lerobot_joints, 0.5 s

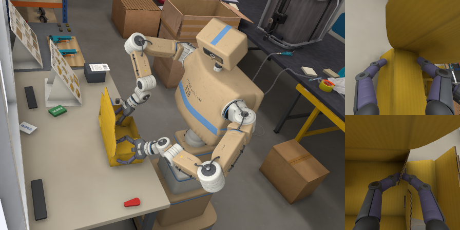R joints 105 8 -127 117 -66 -37 -67, 439 -167 853, 59 -5 -81, -9 -100 0, 0, tips 0 -10 146, 0 3 146. L joints 71 38 -102 114 -3 -41 -135, 479 63 888, 67 -54 -50, -7 -72 69, 69, tips 0 41 146, 0 -44 147. Torso joints 472. Base. Camera 862 961 1942, -44 -64 -62, -89 41 21
{"right_j1.pos": 104.7, "right_j2.pos": 7.6, "right_j3.pos": -127.1, "right_j4.pos": 116.6, "right_j5.pos": -66.4, "right_j6.pos": -36.9, "right_j7.pos": -66.5, "right_grip.pos": 0, "right_thumb_x.pos": 0.0, "right_thumb_y.pos": -10.0, "right_thumb_z.pos": 145.5, "right_index_x.pos": 0.0, "right_index_y.pos": 3.2, "right_index_z.pos": 145.6, "left_j1.pos": 70.7, "left_j2.pos": 38.3, "left_j3.pos": -101.7, "left_j4.pos": 113.9, "left_j5.pos": -2.7, "left_j6.pos": -41.1, "left_j7.pos": -135.1, "left_grip.pos": 54, "left_thumb_x.pos": 0.0, "left_thumb_y.pos": 40.8, "left_thumb_z.pos": 146.3, "left_index_x.pos": 0.0, "left_index_y.pos": -44.3, "left_index_z.pos": 146.6, "t1.pos": 471.6, "forward.pos": 0.0, "left.pos": 0.0, "turn_left.pos": 0.0}

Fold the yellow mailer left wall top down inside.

{"right_j1.pos": 104.2, "right_j2.pos": 7.8, "right_j3.pos": -127.3, "right_j4.pos": 116.1, "right_j5.pos": -65.5, "right_j6.pos": -36.9, "right_j7.pos": -67.8, "right_grip.pos": 0, "right_thumb_x.pos": 0.0, "right_thumb_y.pos": 17.8, "right_thumb_z.pos": 128.6, "right_index_x.pos": 0.0, "right_index_y.pos": -35.9, "right_index_z.pos": 115.6, "left_j1.pos": 75.5, "left_j2.pos": 31.0, "left_j3.pos": -100.5, "left_j4.pos": 113.1, "left_j5.pos": -23.5, "left_j6.pos": -52.3, "left_j7.pos": -126.2, "left_grip.pos": 34, "left_thumb_x.pos": 0.0, "left_thumb_y.pos": 24.3, "left_thumb_z.pos": 143.4, "left_index_x.pos": 0.0, "left_index_y.pos": -23.5, "left_index_z.pos": 143.6, "t1.pos": 471.4, "forward.pos": 0.0, "left.pos": 0.1, "turn_left.pos": 0.0}
